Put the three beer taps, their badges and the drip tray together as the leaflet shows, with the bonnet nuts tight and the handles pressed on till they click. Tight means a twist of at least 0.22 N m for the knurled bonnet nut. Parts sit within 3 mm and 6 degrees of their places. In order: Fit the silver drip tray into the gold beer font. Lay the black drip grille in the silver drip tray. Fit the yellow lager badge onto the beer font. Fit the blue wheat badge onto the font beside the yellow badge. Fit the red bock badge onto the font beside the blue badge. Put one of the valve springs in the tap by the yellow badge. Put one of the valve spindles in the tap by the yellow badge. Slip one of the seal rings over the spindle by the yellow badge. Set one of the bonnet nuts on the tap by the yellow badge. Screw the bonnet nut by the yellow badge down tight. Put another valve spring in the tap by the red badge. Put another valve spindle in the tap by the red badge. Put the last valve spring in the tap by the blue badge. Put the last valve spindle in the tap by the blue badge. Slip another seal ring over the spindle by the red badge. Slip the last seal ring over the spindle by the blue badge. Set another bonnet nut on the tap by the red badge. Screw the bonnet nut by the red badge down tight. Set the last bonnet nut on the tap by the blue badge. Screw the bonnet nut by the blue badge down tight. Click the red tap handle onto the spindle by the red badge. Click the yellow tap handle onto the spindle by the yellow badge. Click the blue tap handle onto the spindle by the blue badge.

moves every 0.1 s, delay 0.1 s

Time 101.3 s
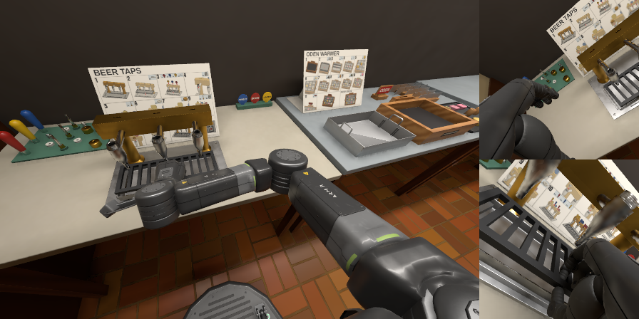C547 R453613327500594533471468590001t517534606i519555609m507545563r490543556l478541551e537579316 L400528284502600495526495404096t515512623i521394624m504394625r487393622l472396602e371533219 E483538

R501498499500501501500
hold
hold
R501499500500500500500
R501499500500500499500
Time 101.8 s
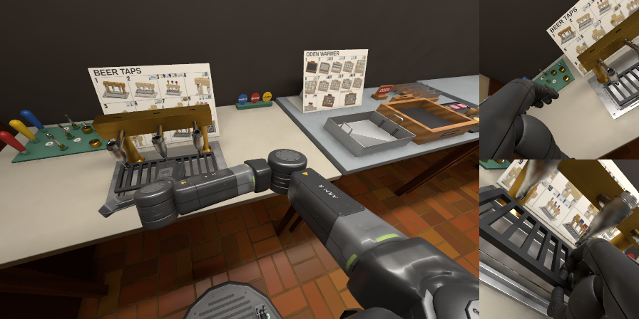C547 R452613327500594533472468591001t517534606i519555609m507545563r490543556l478541551e537579315 L400528284502600495526495404096t515512623i521394624m504394625r487393622l472396602e371533219 E483538

R500499500499500499500
R499498499499500498500
R499499500499501498500
R500499500499501498500
R500499500498501498500
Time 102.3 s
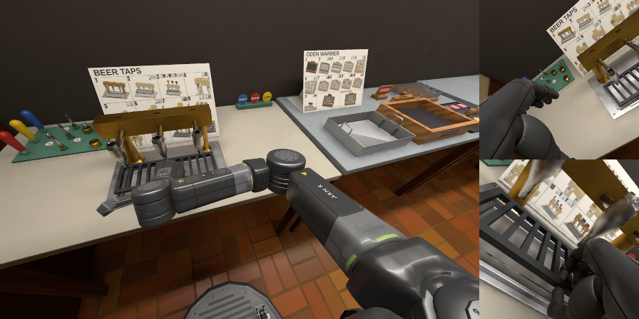C547 R452614326502595531471470591001t517534606i519555609m507545563r490543556l478541551e535579315 L400528284502600495526495404096t515512623i521394624m504394625r487393622l472396602e371533219 E483538

R500499499498500498500
R500500500497500498500
R501501500497500498500
R501501500497501499500
R501501500498500499500
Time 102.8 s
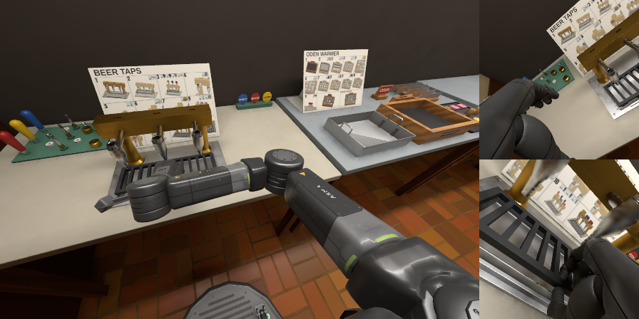C547 R452615327507596527471476593001t517534606i519555609m507545563r490543556l478541551e534579315 L400528284502600495526495404096t515512623i521394624m504394625r487393622l472396602e371533219 E483538

R501500500498500500500
R501500500498500500500
hold
hold
hold
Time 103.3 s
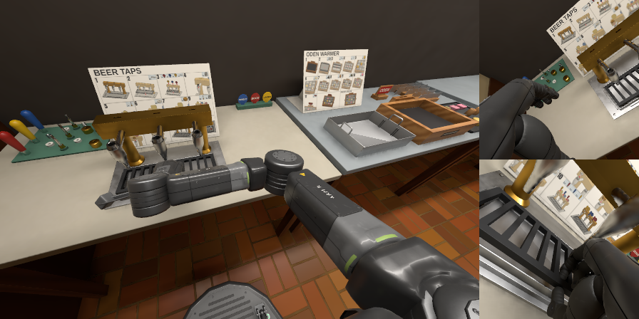C547 R452616327508597523471480594001t517534606i519555609m507545563r490543556l478541551e534579315 L400528284502600495526495404096t515512623i521394624m504394625r487393622l472396602e371533219 E483538

hold
hold
R500499500
R500499501501499500500
hold
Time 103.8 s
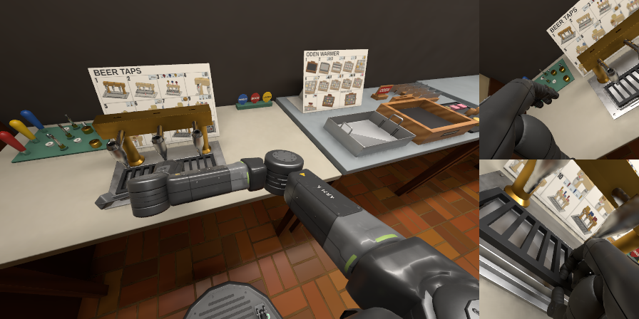C547 R452616327507597523471480594001t517534606i519555609m507545563r490543556l478541551e534579315 L400528284502600495526495404096t515512623i521394624m504394625r487393622l472396602e371533219 E483538

R501498501501499500500
R501499500501499500500
hold
R501500500502500501500
R501501500
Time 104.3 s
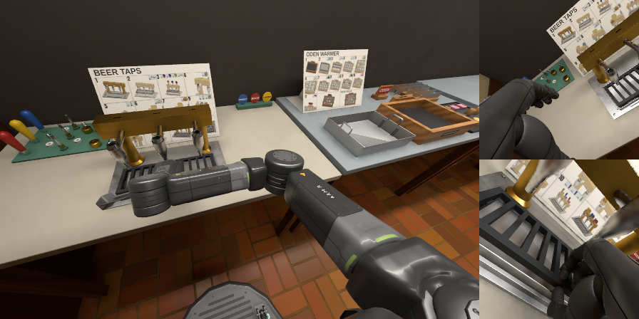C547 R451616327507597524469479593001t517534606i519555609m507545563r490543556l478541551e534579315 L400528284502600495526495404096t515512623i521394624m504394625r487393622l472396602e371533219 E483538

R501498499500500500500
R501498500500500500500
R501498500
hold
hold
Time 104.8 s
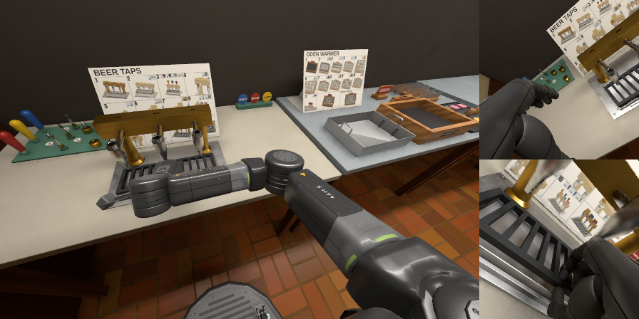C547 R451616327507597525470478593001t517534606i519555609m507545563r490543556l478541551e534579315 L400528285502600495526495404096t515512623i521394624m504394625r487393622l472396602e371533219 E483538

hold
R502499499501500500500
hold
R502499499
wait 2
Rt500502500i501494496
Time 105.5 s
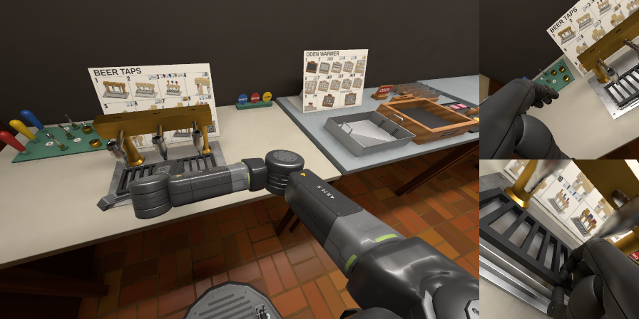C547 R452616327507596525470478593001t517534606i519555609m507545563r490543556l478541551e535579315 L400528284502600495526495404096t515512623i521394624m504394625r487393622l472396602e371533219 E483538

Rt500499500i500499500
Ri500501500
Rt500498500i500501499
Rt500497501i500502499
Rt500497500i500502499
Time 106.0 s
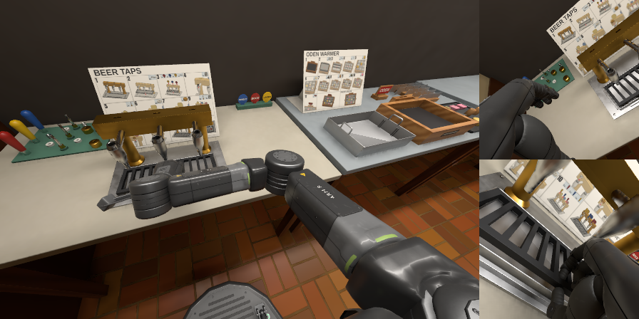C547 R452616327507596526470478593003t517533605i518558610m507545563r490543556l478541551e535579315 L400528285502600495526495404096t515512623i521394624m504394625r487393622l472396602e371533219 E483538

Rt500493501i499509499m500499504r500499504l500500502
Rt500493501i499507499m500499506l500499503
Rt500497501i500504499m500500507r500497504l501498506
Rm500500506r500499505
Rt500503500m499500505r500499505l500500503
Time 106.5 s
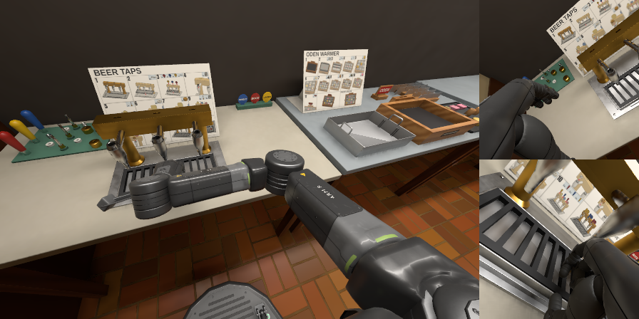C547 R452616327507596526470477593014t517526607i518565608m507544569r490540560l479540556e535579315 L400528285502600495526495404096t515512623i521394624m504394625r487393622l472396602e371533219 E483538

Rt500503500m499500504r500500504l500500502
Rl500500502
R501499500t500503499m500500501r500500502
Rr500500501
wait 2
R502497500t501503499
R502494499
R502492499
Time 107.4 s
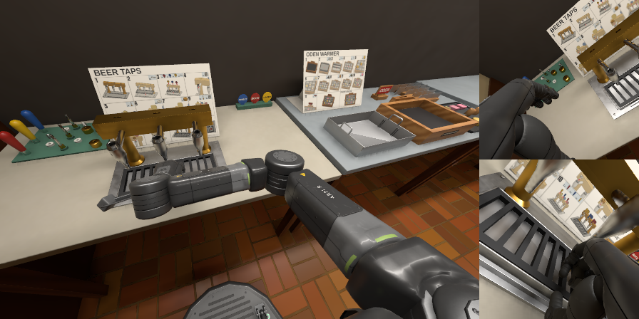C547 R452616327507596526470477593011t517528607i518565608m506544574r490540566l478539559e535579315 L400528285502600495526495404096t515512623i521394624m504394625r487393622l472396602e371533220 E483538

R501493498t500501500
R501492498t499499500
R501492498i499501500
R501493499i499502500
hold
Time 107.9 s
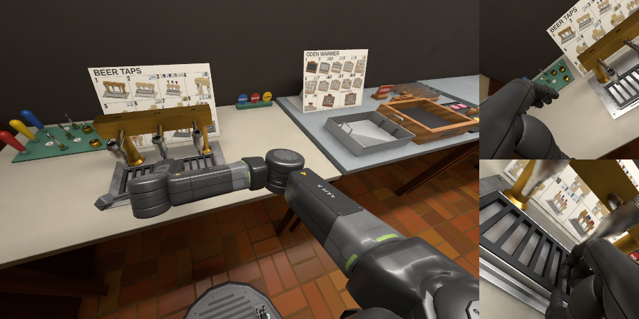C547 R452614327507596526469478593008t517530606i518563607m506544574r490540566l478539559e535578315 L400528284502600495526495404096t515512623i521394624m504394625r487393622l472396602e371533220 E483538

R501497501i499503500
Ri499504501
hold
R503497497
R506495488i499505500
R511493482
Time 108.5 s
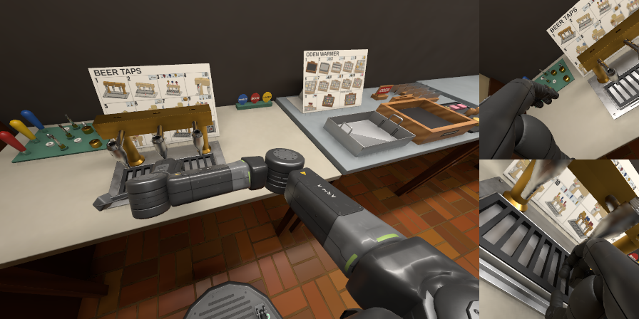C547 R452613326507596526469477592009t517530606i518564608m506544574r490540566l478539559e534578315 L400528285502600495526495404096t515512623i521394624m504394625r487393622l472396602e371533220 E483538

R516492480499500501500i500499500
R524491487498499502500e516499505
R533490495497499503500i500497500
R542489502497499503500
R547490505497499504500
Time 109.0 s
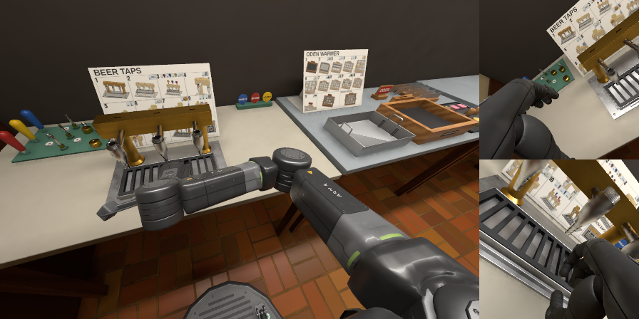C547 R461609319504597524469478593010t517530606i517566608m506544574r490540566l479539559e541579317 L400528284502600495526495404096t515512623i521394624m504394625r487393622l472396602e371533220 E483538

R549492507497499503500e553499503
R548494507497500502500
R545496509498500501500
R543497512
R542496517499500500500e551491493
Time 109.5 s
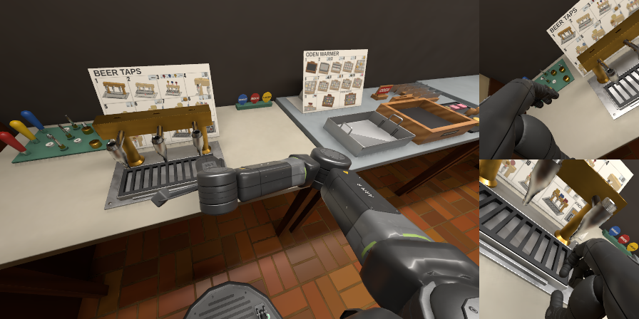C547 R483606322499598520469481593010t517530606i517565608m506544574r490540566l479539559e566579318 L400528285502600495526495404096t515512623i521394624m504394625r487393622l472396602e371533219 E483538

R540496520
R539496524499500500500
R539498526499500499500
R539499527
R537499526499500500500e542487480
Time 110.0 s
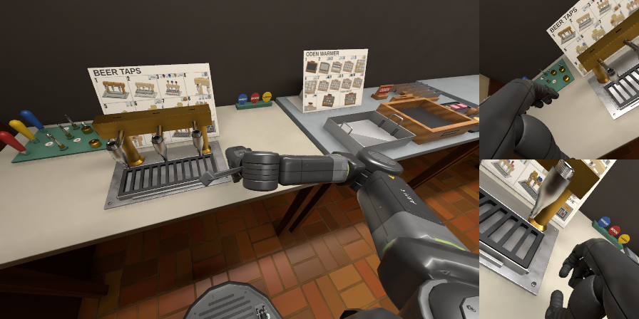C547 R503604333500598518469482594010t517530606i517565608m506544574r490540566l479539559e591575312 L400528284502600495526495404096t515512623i521394624m504394625r487393622l472396602e371533219 E483538

R536499527
R535499527
R534499526500500500500
R533499527
R533498529
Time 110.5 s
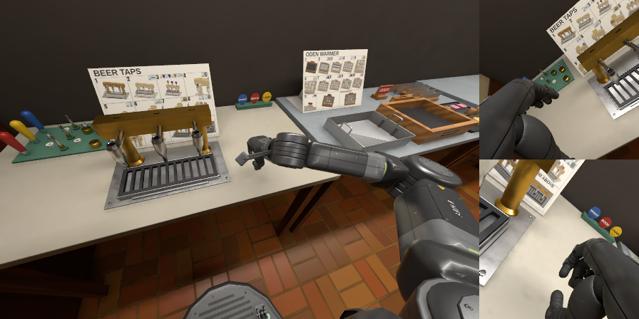C547 R518605345500599517469484594010t517530606i517565608m506544574r490540566l479539559e608570302 L400528285502600495526495404096t515512623i521394624m504394625r487393622l472396602e371533219 E483538

R532499530
R531499531
R530498532
R529498534
R529499535e505493497
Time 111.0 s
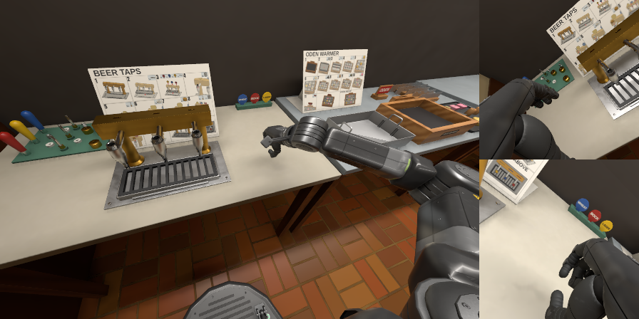C547 R535605361500599517469484594010t517530606i517565608m506544574r490540566l479539559e617566295 L400528285502600495526495404096t515512623i521394624m504394625r487393622l472396602e371533219 E483538

R527499536
R526499536
R524499534
R522499531
R518498526
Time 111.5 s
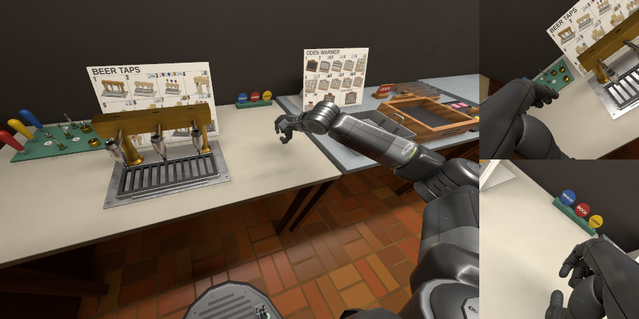C547 R548604377500599517469484594010t517530606i517565608m506544574r490540566l479539559e617564294 L400527284502600495526495404096t515512623i521394624m504394625r487393622l472396602e371532219 E483538

R513498519
R508498511
hold
R501498501
hold
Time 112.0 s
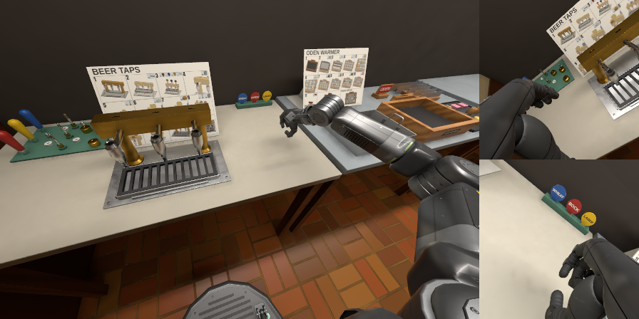C547 R555604387500599517469484594010t517530606i517565608m506544574r490540566l479539559e616564296 L400527284502600495526495404096t515512623i521394624m504394625r487393622l472396602e371532219 E483538

R500499499
R499499499
R499494500e497499500 L500494498e500497502
R499486500e495497499 L501487497e501492503
R500477499501500500500e494492497 L501479496501500500500e502484501
R500474498e494487497 L501475497e503479499
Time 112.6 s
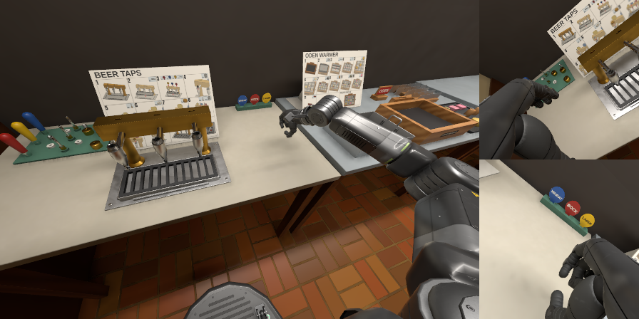C546 R554604389500598517469483594010t517530606i517565608m506544574r490540566l479539559e614566297 L400527285502600495526495404096t515512623i521394624m504394625r487393622l472396602e371534221 E483538

R500469499e493485498 L500470498e504475501
R500471499e493485498 L500471499e504476502
R500473500e494484498 L500473500e504476501
R500477499e495484498 L500477499e503479500
R500480499e495485498 L500480499e502482499
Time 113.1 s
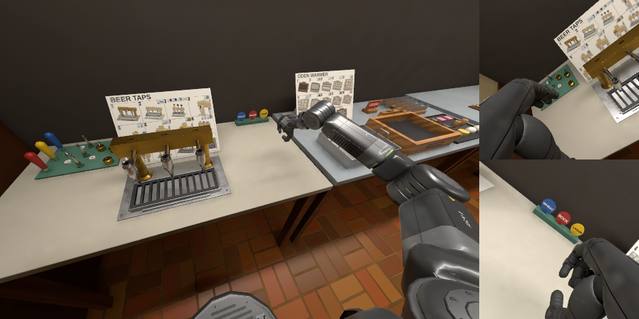C543 R552604396500598518469483593010t517530606i517565608m506544574r490540566l479539559e609572304 L398527292502600496527495404096t515512623i521394624m504394625r487393622l472396602e370536228 E483538

R500480499e495485497 L500480499e502481500
R500477499e494483498 L500477500e503479499
R500478499e494483498 L500478499e502479499
R500478499e494483498 L500478499e502479499
R500478499e493484498 L500478500e502478499
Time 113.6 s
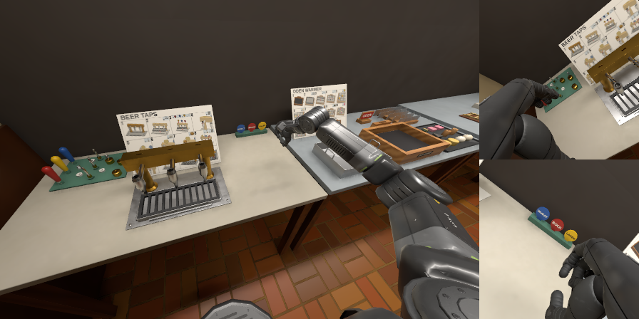C541 R550606402500598518469483593010t517530606i517565608m506544574r490540566l479539559e605577308 L396529297502600496527495404096t515512623i521394624m504394625r487393622l472396602e370538233 E483538

R500478500e493484498 L500478501e502477499
R500483500499500500500e493486498 L500482500e501479496
R500490500e493493498 L500489500499500500500e500486497
hold
R500499499 L500499500500500500500
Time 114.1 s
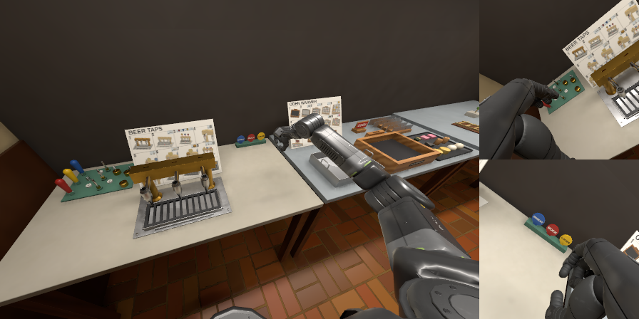C539 R548610406500599517469484594010t517530606i517565608m506544574r490540566l479539559e600582311 L395533301502600495527495404096t515512623i521394624m504394625r487393622l472396602e369540236 E483538

hold
hold
hold
hold
Rt501498504i500502504m500500503
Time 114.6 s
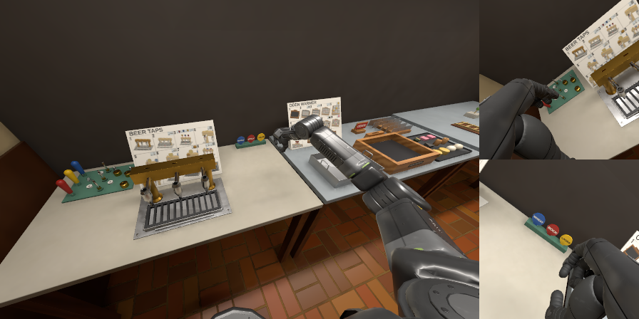C539 R548610406500599517469484594010t517530606i517565608m506544574r490540566l479539559e600583311 L395533302502600495527495404096t515512623i521394624m504394625r487393622l472396602e369541236 E483538

Rt501489512i498513513m499500516
Rt501477518i502528517m499517539
Rt499466513i503534510m499549546
Rt498470505i504522503m501560532
Rt497482499i505511499m501544511
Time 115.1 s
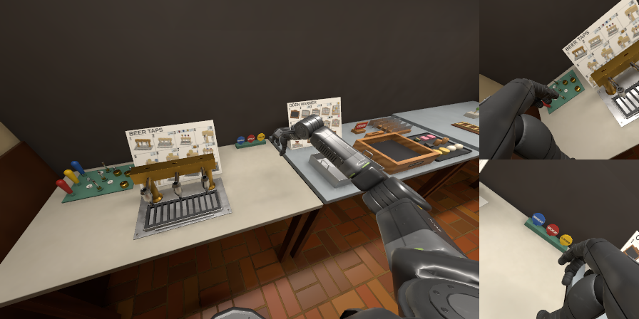C539 R548610406500599517469484594072t517500625i519599625m505574622r490540566l479539559e600583311 L395533302502600495527495404096t515512623i521394624m504394625r487393622l472396602e369541236 E483538

Rt498493498i504504499m501520500
hold
hold
B504500500
B512500500
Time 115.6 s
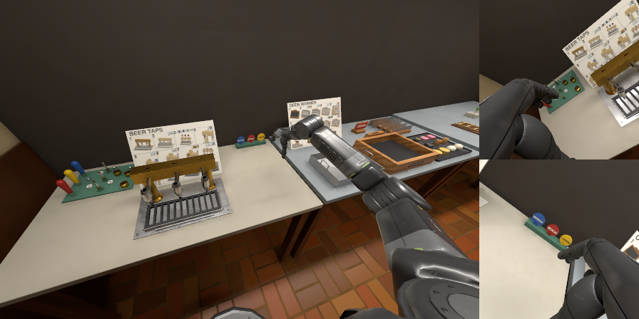C539 R548610406500599517469484594096t515488623i523603625m506606626r490540566l479539559e600583311 L395533302502600495527495404096t515512623i521394624m504394625r487393622l472396602e369541236 E483538

B522500500
B532501500
B541501500
B549501500
B553500500
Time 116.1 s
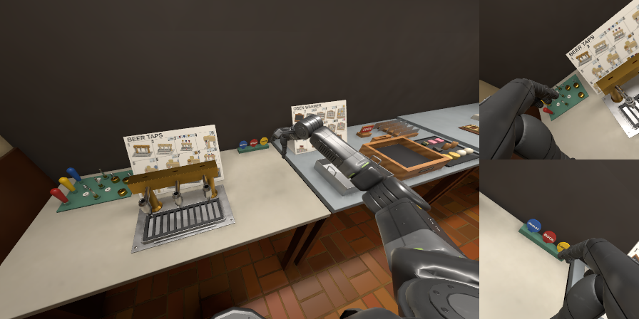C539 R548610406500599517469484594096t515488623i523603625m506606626r490540566l479539559e600583309 L394533302502600495527495404096t515512623i521394624m504394625r487393622l472396602e370541235 E483538

B558501500
B559501500
B560501500
B558501501
B555501501
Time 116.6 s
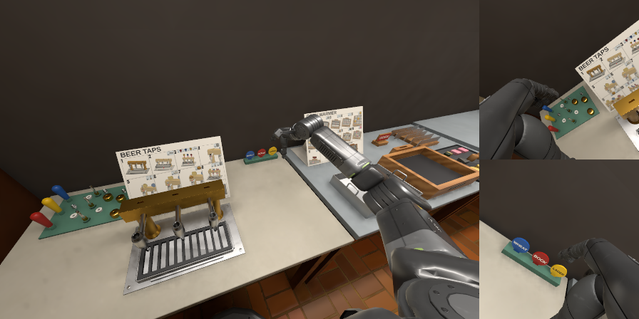C539 R548610406500599517469484594096t515488623i523603625m506606626r490540566l479539559e601583308 L395533302502600495527495404096t515512623i521394624m504394625r487393622l472396602e370541233 E483538

B549500500
B543500500
B534500500
B525501500
B515501500
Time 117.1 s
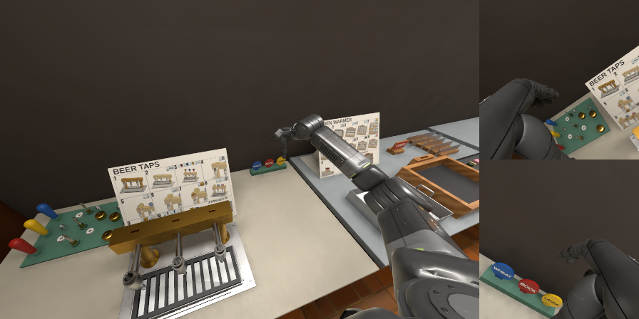C539 R549610405500599517469484594096t515488623i523603625m506606626r490540566l479539559e601583308 L395533301502600495527494404096t515512623i521394624m504394625r487393622l472396602e370540233 E483538

L500498496
hold
hold
hold
hold
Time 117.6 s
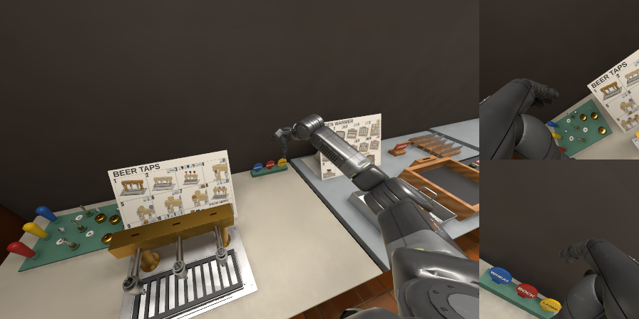C539 R548610406500599517469484594096t515488623i523603625m506606626r490540566l479539559e600583311 L395533301502600495527495404096t515512623i521394624m504394625r487393622l472396602e369541236 E483538

hold
hold
hold
hold
hold
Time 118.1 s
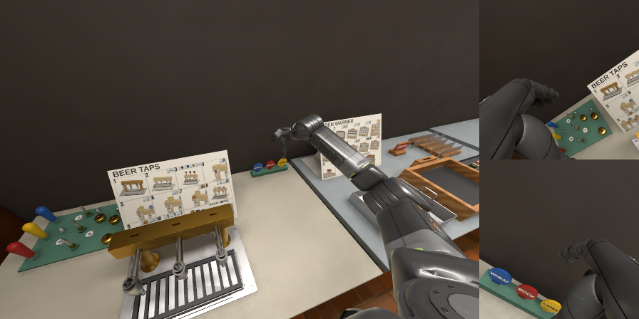C539 R548610406500599517469484594096t515488623i523604625m506606626r490540566l479539559e600583311 L395533302502600495527495404096t515512623i521394624m504394625r487393622l472396602e369541236 E483538

hold
hold
E500503
E496517
E491536
E488546
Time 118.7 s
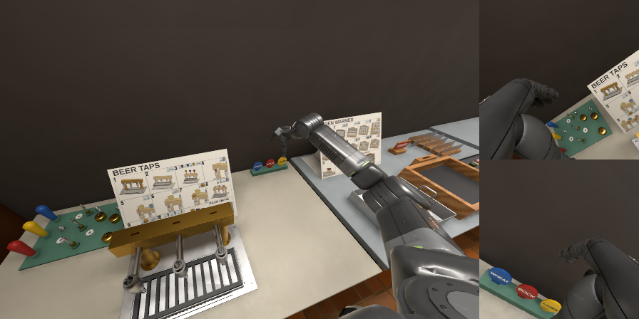C540 R548610406500599517468484594096t515488623i523604625m506606626r490540566l479539559e599582311 L394533301502600495527495404096t515512623i521394624m504394625r487393622l472396602e369540236 E483539

R500499499 E490538
hold
hold
hold
hold
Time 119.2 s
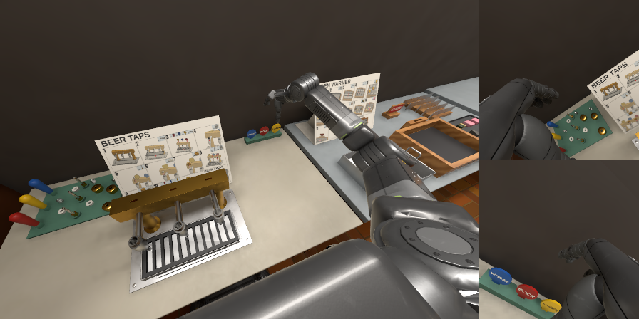C550 R540607410499599517464484592096t515488623i523604625m506606626r490540566l479539559e596579318 L391529299502600495531495405096t515512623i521394624m504394625r487393622l472396602e369537232 E480549

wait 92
R503500500t500506502i500499501m500499500 L499504498501503500500
R506501502t500513502i500493501m500493500 L497509496502506500500e496506483
R509503504t500516501i500488500m500489499 L496514493503509499500
R509504505i500488500m500489500 L495518491503511499500e494513467
R510506506t500509499i501490499m500488500 L494523490504513499500
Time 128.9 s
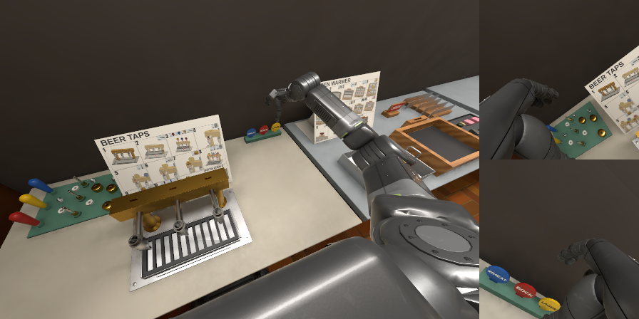C550 R542608411499599517464484592082t515500625i523596626m506599625r490540566l479539559e596579317 L390533298502600497525497403096t515512623i521394624m504394625r487393622l472396602e368539226 E480549

R511506507t500511500i501489500m500488500 L493526490504514499500
R511507508t500514500i500488500m500488500 L494526490505515498500
R511508509t500513500i500487500m500488500 L493526490505516498500
R510508508t500510500i500488500m500488500 L493526491505516498500
R510508507t500508500i500490500m500488500 L493526491505515499500
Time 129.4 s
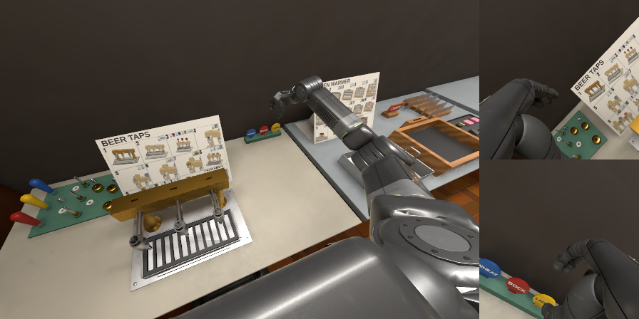C550 R547612415499599517464484592046t515518624i524577625m506580625r490540566l479539559e595580318 L388546295505600503500503400096t515512623i521394624m504394625r487393622l472396602e367548207 E480549

R509508507t500502500i500495500m500495500 L494527491505515499500
R508509508t500502500i500497500m500495500 L494527490505515499500
R507509508m500499500 L494527491504515498500e509501471
R507509508t501507499i499496499m500496499r500500498l500500499 L494526491504515498500
R507510508t500501500i500499500m500499500r500501500l500500501 L493527492505516498500
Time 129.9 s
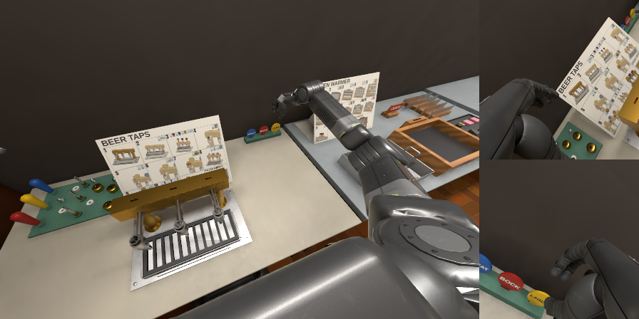C550 R551616419499599517464484592028t515525624i524567625m506569625r490540566l479539559e593580319 L386559291508599509474511404096t515512623i521394624m504394625r487393622l472396602e371549189 E480549

R505509508500500500500t500505499i500497500m500497499r500500499l501500500 L493525492505516499500
R504511508t500498500i500502500m501500500r500500501l501500501 L493526491505516499500
R504510508i500502500 L494526491505515499500
R504510508m500501501 L494527492505515499500
R503511507 L494527493505515499500
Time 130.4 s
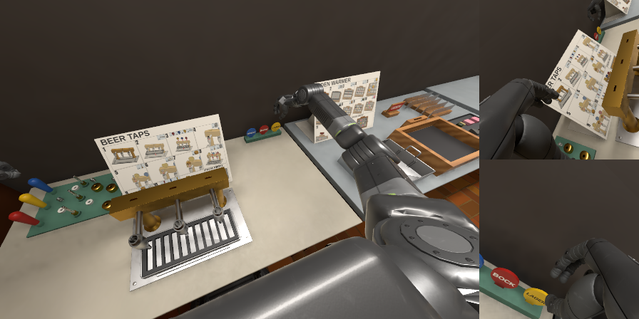C550 R554621423499599516464484592024t515527624i524567625m507567625r490540566l479539560e590581320 L384571287514598514450520415096t515512623i521394624m504394625r487393622l472396602e374547181 E480549

R503512508 L493527493504516499500
R503512508 L493526492504515499500
R502512507 L493524493504514499500
R501510506 L494521494504512499500
R500508505 L496516495503510500500
